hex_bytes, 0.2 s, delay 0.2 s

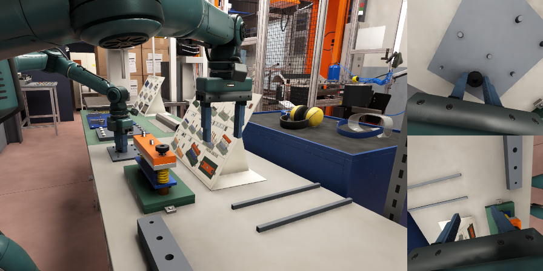R 44 141 550, 0 100 0, -90 0 -44, 67. L -317 313 976, 0 100 0, 75 0 -66, 33. Base. Camera 337, 0 25 97, 100 -1 0

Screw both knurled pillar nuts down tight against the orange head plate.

73689A7E68008034C79527D88906CA8007FF6EBD17800800800
